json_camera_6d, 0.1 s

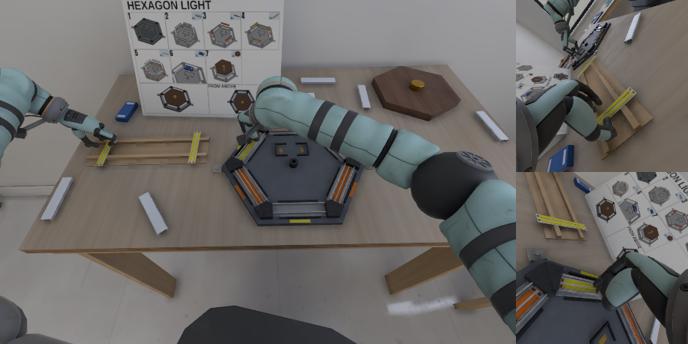R -21 -82 621, 3 59 81, -50 -69 52, 0, tips 18 37 67, 15 40 104, 5 37 62. L -411 -69 646, 9 58 81, -100 6 7, 16, tips 14 -19 91, 14 -59 91, 6 -37 63. Base. Head 12 46. Camera 494, -3 -59 -81
{"right": {"position": [-0.021, -0.082, 0.621], "rotation": [-0.863, 0.422, -0.277, -0.505, -0.692, 0.516], "gripper": 0.000, "thumb": [0.018, 0.037, 0.067], "index": [0.015, 0.040, 0.104], "middle": [0.005, 0.037, 0.062]}, "left": {"position": [-0.411, -0.069, 0.646], "rotation": [0.005, 0.809, -0.588, -0.995, 0.060, 0.074], "gripper": 0.016, "thumb": [0.014, -0.019, 0.091], "index": [0.014, -0.059, 0.091], "middle": [0.006, -0.037, 0.063]}, "base": [0.000, 0.000, 0.000], "head": [0.210, 0.802]}

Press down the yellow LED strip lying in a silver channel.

{"right": {"position": [-0.021, -0.081, 0.623], "rotation": [-0.863, 0.422, -0.277, -0.504, -0.693, 0.515], "gripper": 0.000, "thumb": [0.018, 0.038, 0.068], "index": [0.014, 0.040, 0.105], "middle": [0.005, 0.036, 0.063]}, "left": {"position": [-0.412, -0.068, 0.648], "rotation": [0.013, 0.808, -0.589, -0.996, 0.062, 0.062], "gripper": 0.017, "thumb": [0.013, -0.019, 0.091], "index": [0.014, -0.059, 0.091], "middle": [0.006, -0.037, 0.062]}, "base": [0.000, 0.000, 0.000], "head": [0.209, 0.802]}
